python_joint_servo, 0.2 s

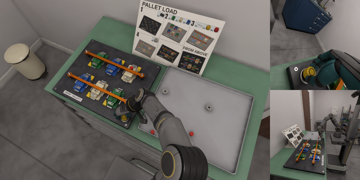R joints 23 35 55 113 12 48 -101, 337 240 57, 0 0 -100, -50 87 0, 22, tips 13 22 104, 20 56 105, 6 56 105. Torso joints 541. Base. Camera 162 25 869, 36 26 -90, 47 -88 -7
arm.servo_j([0.396, 0.608, 0.962, 1.966, 0.210, 0.840, -1.756])
arm.gripper.move(0.022)
arm.move_thumb(0.013, 0.022, 0.104)
arm.move_index(0.020, 0.056, 0.105)
arm.move_middle(0.006, 0.056, 0.105)
torso.move(0.541)
base.move(0.000, 0.000, 0.000)

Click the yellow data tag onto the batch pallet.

arm.servo_j([0.395, 0.612, 0.958, 1.960, 0.207, 0.843, -1.757])
arm.gripper.move(0.007)
arm.move_thumb(0.014, 0.031, 0.101)
arm.move_index(0.019, 0.051, 0.104)
arm.move_middle(0.005, 0.051, 0.104)
